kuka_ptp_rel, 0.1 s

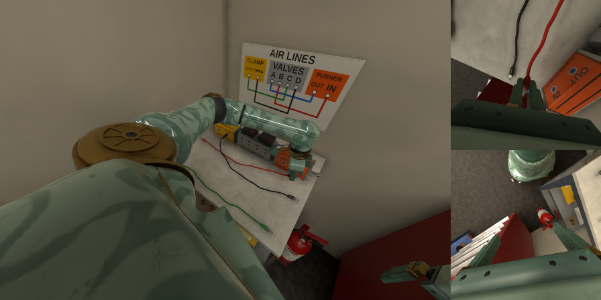R joints 104 36 -108 118 -115 90 -127, 389 -134 185, 0 0 -100, 0 100 0, 110. L joints 74 47 -85 94 102 -88 20, 496 231 94, 8 -11 -99, 81 59 0, 13. Torso joints 406. Base. Head 59 45. Camera 87 70 586, 37 61 -70, 85 -52 0

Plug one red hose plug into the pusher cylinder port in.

L: PTP_REL {A1 0.39, A2 -0.28, A3 -0.55, A4 0.06, A5 -0.85, A6 -0.01, A7 7.58}
L: GRIP(0.5)
